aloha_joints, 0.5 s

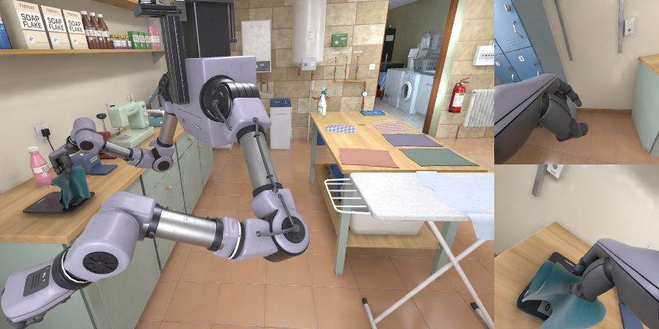R joints 7 21 121 -6 -92 42, 482 -417 1028, 13 -4 -99, 77 -63 13, 8, tips 15 28 125, 21 52 126, 5 51 127, -11 45 121, -28 49 109. L joints 7 46 118 63 -63 18, 520 321 1062, 11 -45 -89, -96 17 -21, 20, tips 15 -22 124, 23 -71 125, 5 -44 75, -11 -40 66, -27 -38 60. Torso joints 514. Base. Camera 401 820 1459, -50 -77 -39, -83 56 -4
[0.121, 0.799, 2.064, 1.107, -1.092, 0.313, 0.21, 0.015, -0.022, 0.124, 0.023, -0.071, 0.125, 0.005, -0.044, 0.075, -0.011, -0.040, 0.066, -0.027, -0.038, 0.060, 0.129, 0.363, 2.108, -0.110, -1.614, 0.732, 0.08, 0.015, 0.028, 0.125, 0.021, 0.052, 0.126, 0.005, 0.051, 0.127, -0.011, 0.045, 0.121, -0.028, 0.049, 0.109, 0.514, 0.000, 0.000, 0.000]

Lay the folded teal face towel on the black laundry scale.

[0.122, 0.798, 2.064, 1.106, -1.093, 0.313, 0.20, 0.015, -0.022, 0.124, 0.023, -0.070, 0.125, 0.005, -0.044, 0.074, -0.011, -0.041, 0.066, -0.027, -0.038, 0.060, 0.270, 0.474, 1.792, 0.121, -1.559, 0.732, 0.00, 0.018, 0.064, 0.111, 0.019, 0.032, 0.117, 0.005, 0.040, 0.121, -0.011, 0.043, 0.120, -0.029, 0.049, 0.109, 0.514, 0.000, 0.000, 0.000]
